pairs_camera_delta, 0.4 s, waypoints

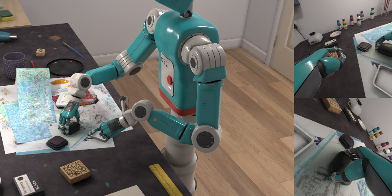R -256 105 1462, 6 90 44, -55 40 -73, 55, tips 10 -1 82, 13 64 83, 2 64 83, -9 64 80, -19 65 70. L -142 111 1328, -45 45 77, 78 -23 58, 0, tips 22 -51 63, 19 -72 80, 4 -26 42, -6 -24 39, -14 -24 36. Camera 859, 6 -86 -51

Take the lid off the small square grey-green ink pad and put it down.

R: position x=+0 y=+0 z=+0 grip=+7 thumb thumb_x=+0 thumb_y=-4 thumb_z=+0 index index_x=-1 index_y=+4 index_z=+0 middle middle_x=+0 middle_y=+4 middle_z=+0 ring ring_x=+0 ring_y=+4 ring_z=+0 little little_x=+0 little_y=+2 little_z=-1 | L: position x=+0 y=+0 z=+0 thumb thumb_x=+0 thumb_y=-1 thumb_z=+1 middle middle_x=+0 middle_y=+0 middle_z=+0 ring ring_x=+0 ring_y=+0 ring_z=+0 little little_x=+0 little_y=+0 little_z=+0
